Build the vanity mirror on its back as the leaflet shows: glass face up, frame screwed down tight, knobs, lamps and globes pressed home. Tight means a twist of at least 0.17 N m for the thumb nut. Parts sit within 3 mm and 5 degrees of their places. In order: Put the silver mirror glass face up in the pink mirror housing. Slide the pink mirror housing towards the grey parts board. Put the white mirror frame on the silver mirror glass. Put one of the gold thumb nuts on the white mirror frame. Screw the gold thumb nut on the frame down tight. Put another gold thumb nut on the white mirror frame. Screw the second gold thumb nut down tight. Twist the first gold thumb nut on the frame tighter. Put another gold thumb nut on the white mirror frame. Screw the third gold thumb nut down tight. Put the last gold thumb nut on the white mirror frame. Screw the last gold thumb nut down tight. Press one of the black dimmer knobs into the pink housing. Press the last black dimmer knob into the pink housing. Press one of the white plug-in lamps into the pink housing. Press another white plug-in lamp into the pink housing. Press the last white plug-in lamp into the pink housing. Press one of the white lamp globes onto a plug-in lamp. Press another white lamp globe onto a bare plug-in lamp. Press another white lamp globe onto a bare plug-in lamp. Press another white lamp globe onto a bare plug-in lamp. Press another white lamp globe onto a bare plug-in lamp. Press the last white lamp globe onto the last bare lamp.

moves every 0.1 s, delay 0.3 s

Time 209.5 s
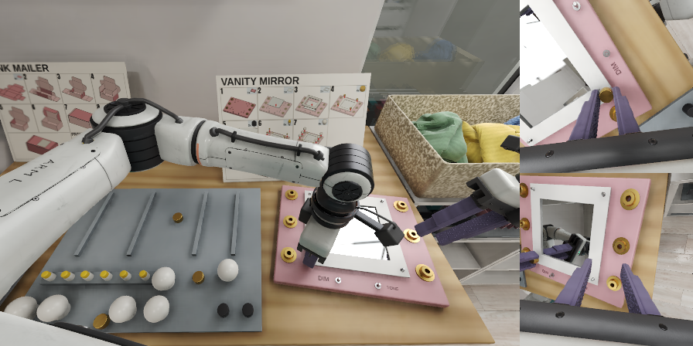C547 R589609305460591506590541487050e631541228 L528620298500600500430500429023e454548314

L500500500500553500497
L500500499500554500500
L500500499500554500500
L500500499500553500500
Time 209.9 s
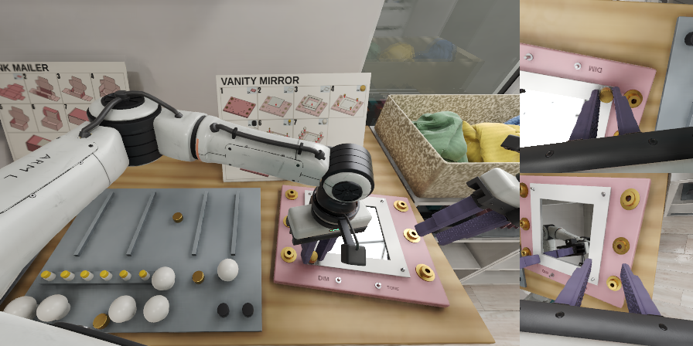C547 R589609305460591506590541487050e631541228 L528620298500600500400500492022e455545314

L500500499500553500500e500494501
L500500499500553500500e500493501
L499500499500553501500e501496500
L500500499500554501500e501497500
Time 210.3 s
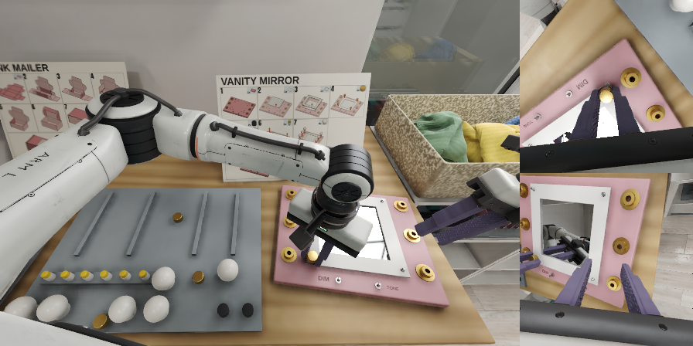C547 R589609305460591506590541487050e631541227 L527620298500600500433500575022e455544314

L500500499500554500500e501497500
L500500499500553500500e501497500
L499501499500553500500e501497500
L499501500500553500500
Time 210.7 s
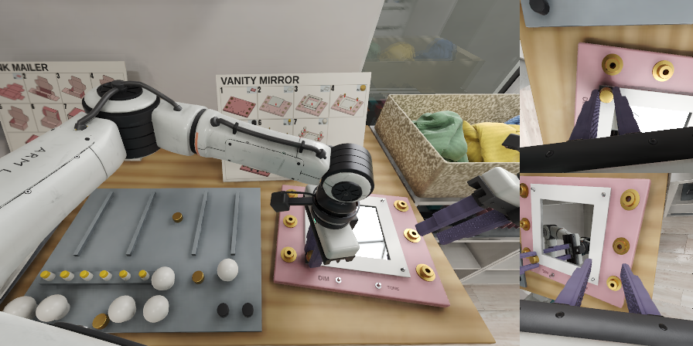C547 R589609305460591506590541487050e631541227 L527620299500600500499500600022e455542314

L499501500500553501500
L499501500500553501500
L500501500500554500500e501497500
L500501500500554500500e500496500
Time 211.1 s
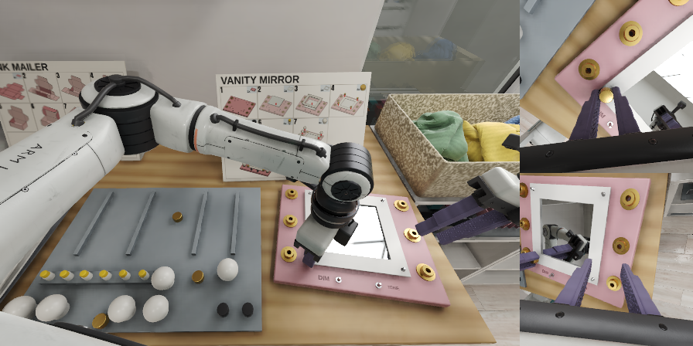C547 R589609305460591506590541487050e631540227 L527620299500600500579500562022e455541314

L500501500500553500500e500497500
L500501500500553500500
L500501500500553500500
L500501500500553500500
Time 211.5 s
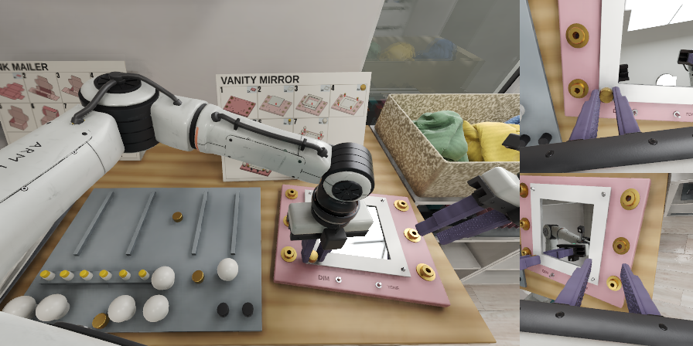C547 R589609305460591506590541487050e631541228 L528621299500600501599500484022e455540314

L500501500500553500500
L500501500500554500500e501497500
L500501500500550500500e501496500
L500501500500530500500
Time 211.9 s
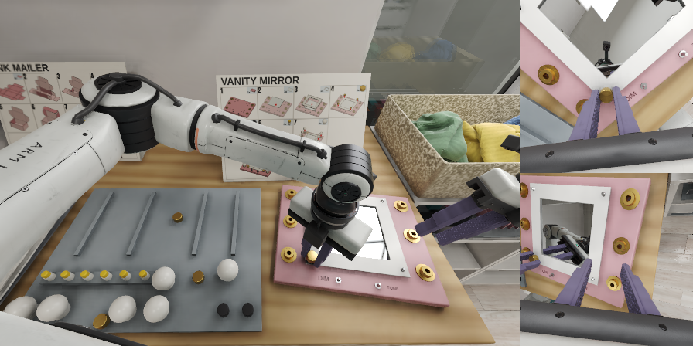C547 R589609305460591506590541487050e631541228 L528621299500600501557501417022e455540314

L500501500500510500500
hold
hold
L500501500500500500512
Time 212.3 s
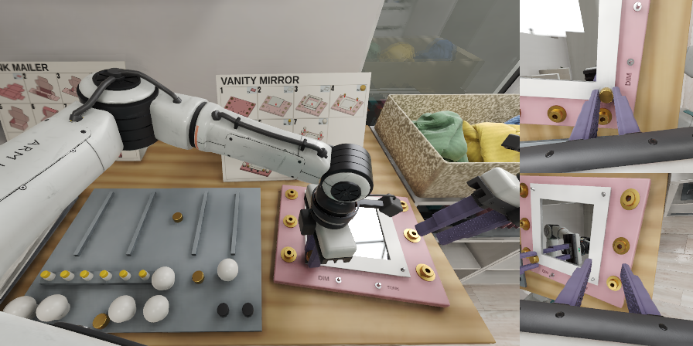C547 R589609305460591506590541487050e631541228 L528620299501600501503501400022e455539314

hold
hold
hold
L500499500500496500500
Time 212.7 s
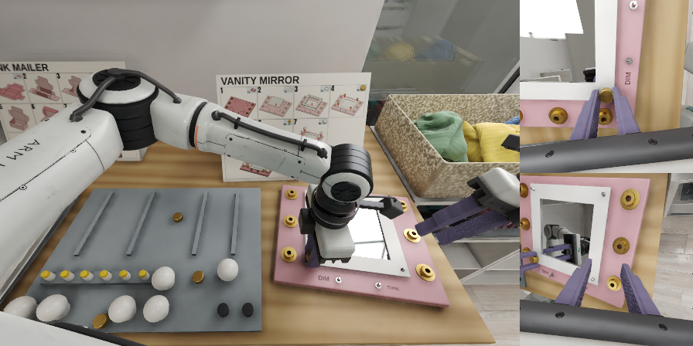C547 R589609305460591506590541487050e631541228 L528620298500600501501501400031e455539314

L500499500500477500500
L500500501500457500500
L500500501500448500500e500501500
L500500500500446500500e500499500
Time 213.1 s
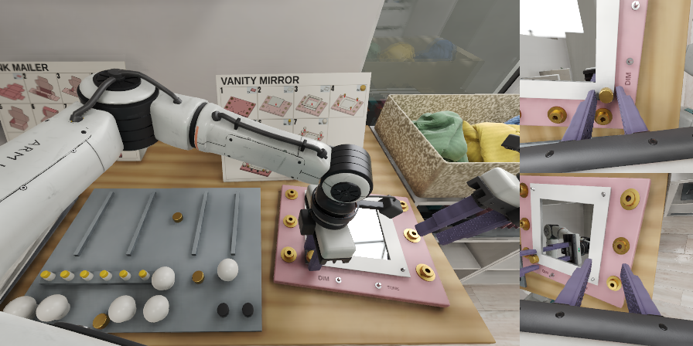C547 R589609305460591506590541487050e631541228 L528620299500600501516500401034e455539314

L500500500500447500500e500500500
L500500500500447500500e500502500
L500500500500447500500e500502500
L500500499500447500500e500502500
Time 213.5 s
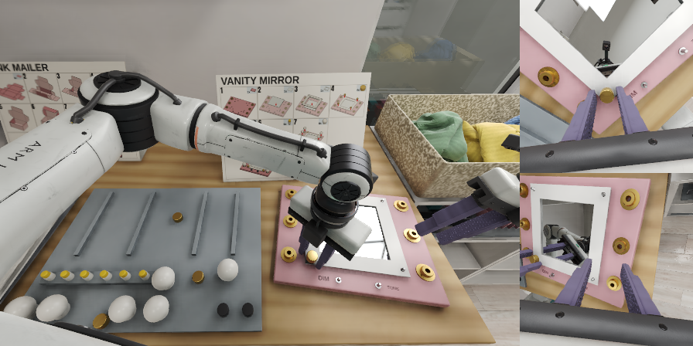C547 R589609305460591506590541487050e631541228 L528621299500600500582500443034e455540314

L500500499500447500500e500502500
L500500500500446500500e499502500
L500499500500446500500e499502500
L500500500500447500500e500502500
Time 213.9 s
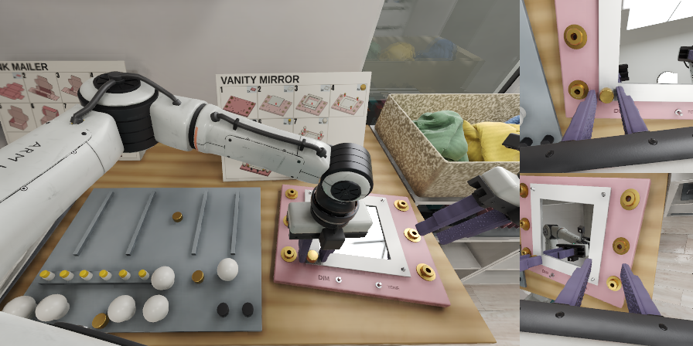C547 R589608305460591506590541487050e631540228 L528620299500600500599500511034e455539314

L500501500500447501500
L500500500500447500500
L500500500500447500500
L500500500500447500500e499502500
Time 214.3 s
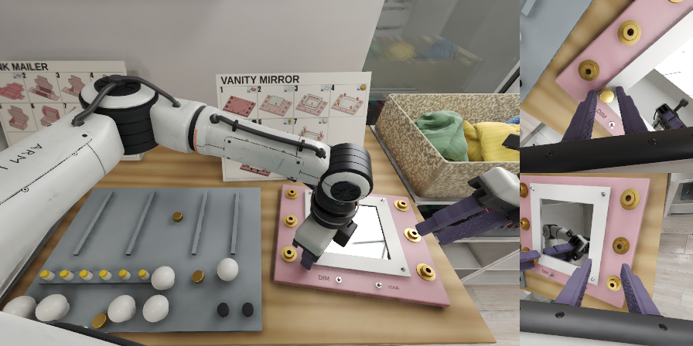C547 R589608305460591506590541487050e631540227 L527620299500600500559500580034e455541314

L501500500500447500500e500500500
L500500500500447500500e500502500
L500500500500447500500e499503500
L500500500500447500500e498504500
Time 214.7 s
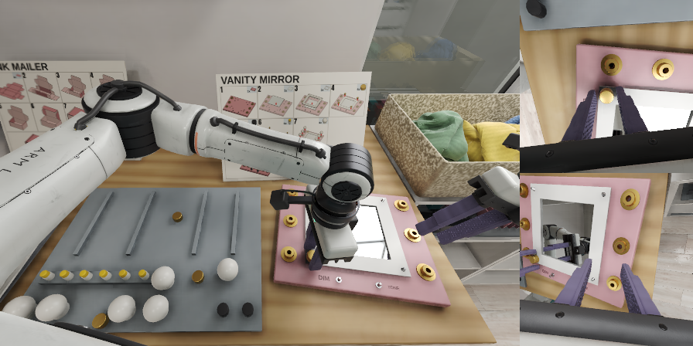C547 R589608305460591506590541487050e631540227 L527620298500600500482500598034e455542314

L500500500500446500500e498504500
L500500500500446500500e498504500
L500500500500447500500e498504500
L500500500500447500500e500504499
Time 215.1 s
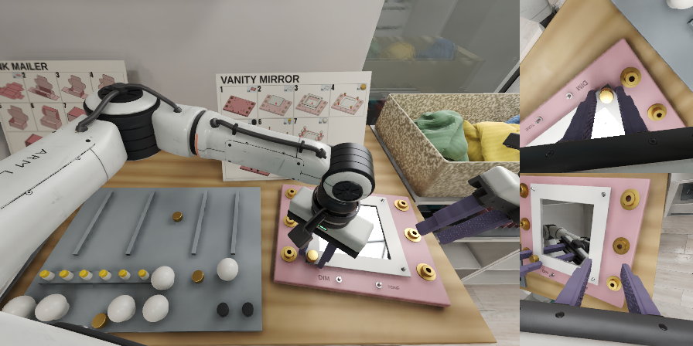C547 R589608305460591506590541487050e631540227 L527620298500600500416500554034e455543314

L500500500500447500500e499504499
L500500500500447500500e498505500
L500501501500447500500e498505500
L500500501500451500500e498504500
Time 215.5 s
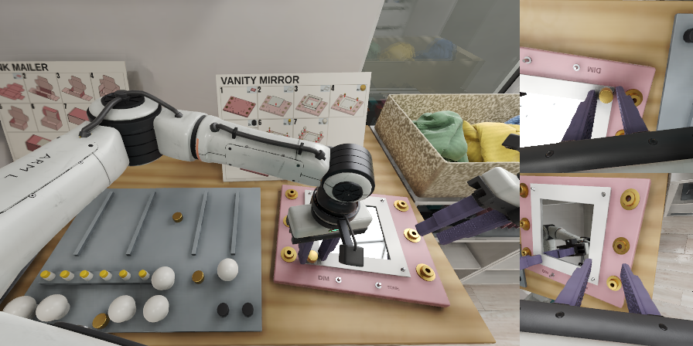C547 R589609305460591506590541487050e631541228 L528621298500600500406500466034e455547314

L500500500500469500500
hold
hold
hold
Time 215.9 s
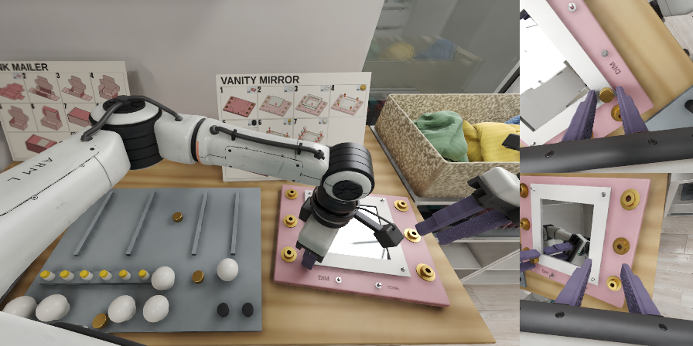C547 R589608305460591506590541487050e631540228 L528620298500600500448500415034e454548314

L500500500500500500497
hold
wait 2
L500500500500500500497
hold
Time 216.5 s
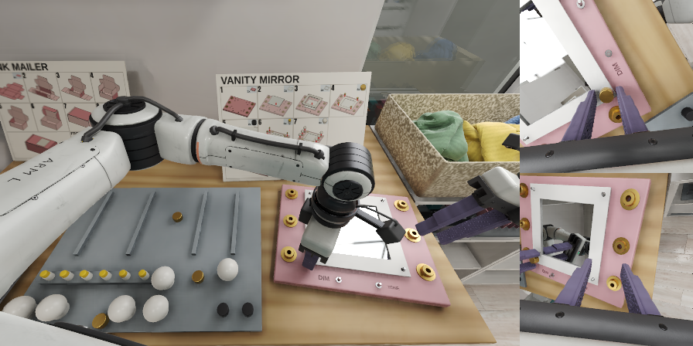C547 R589608305460591506590541487050e631540227 L528620298500600500449500414032e454548314

L500500500500500500497
hold
L500500500500500500497
hold
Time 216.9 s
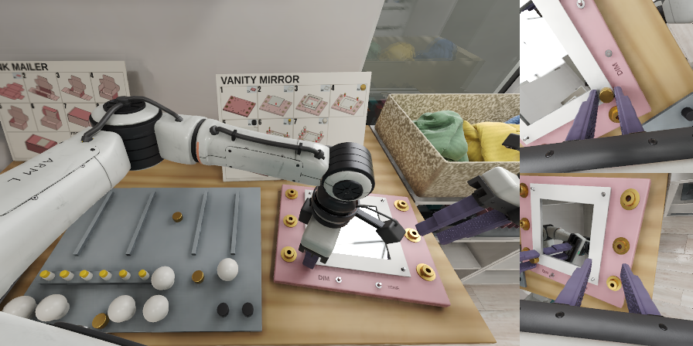C547 R589608305460591506590541487050e631540227 L528620298500600500449500414028e454548314

L500500500500500500497
hold
L500500500500500500497
hold
L500500500500500500497
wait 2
L500500500500523500500
L500500500500546499500
L500500499500553499500
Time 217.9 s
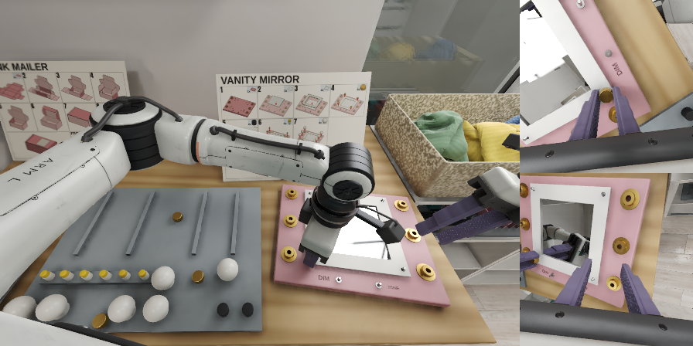C547 R589608305460591506590541487050e631540227 L528620298500600500449500414023e454548314

L500500499500553500497e501492501
L500500499500553500500e502491501
L500500499500553500500
L500500499500553500500
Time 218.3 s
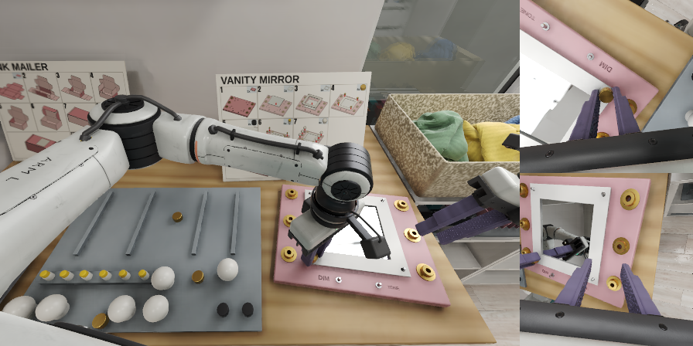C547 R589608305460591506590541487050e631541227 L528620298501600500407501463022e454546314

L499500499500554500500
L499500499500554500500e501494500
L499500499500553501500
L499500499500553501500
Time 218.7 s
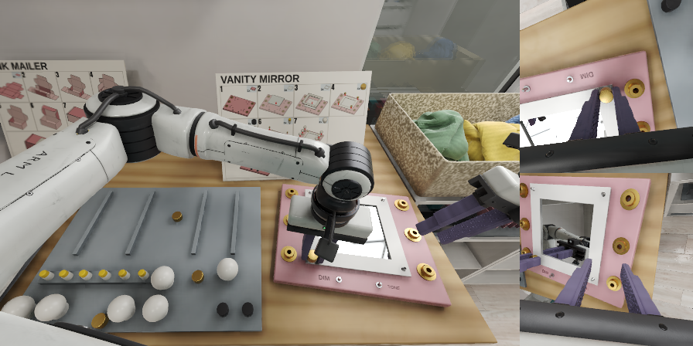C547 R589608305460591506590541487050e631540227 L527620298501600499409501542022e454544314

L499500499500553500500
L499500499500553500500
L499500499500554500500e502494500
L499500499500554501500
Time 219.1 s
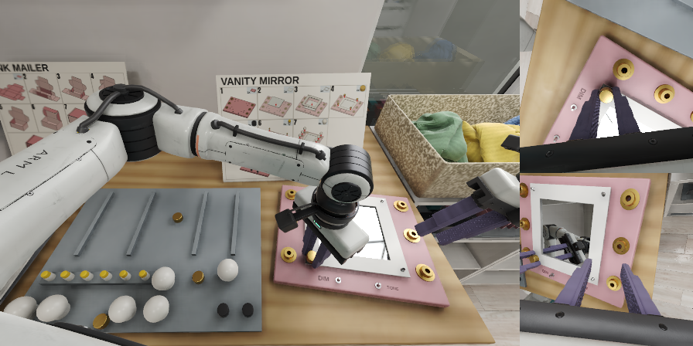C547 R589609305460591506590541487050e631541227 L527621298500600499459500591022e455544314

L499500500500553501500
L499500500500553500500
L499500500500553500500
L499500500500553500500e502495500
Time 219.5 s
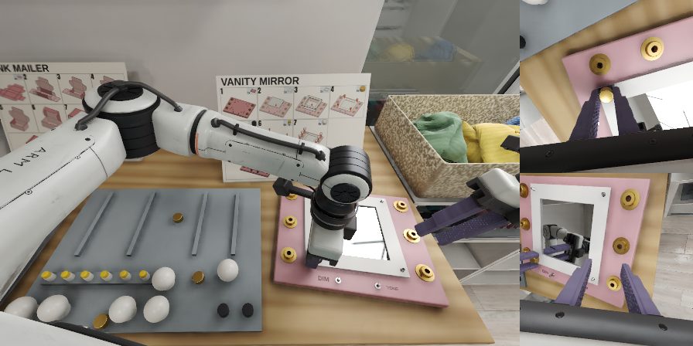C547 R589609305460591506590541487050e631541228 L527621299500600500539500592022e455542314

L499500500500554500500
L499500500500554500500
L499500500500553500500
L500501501500553500500
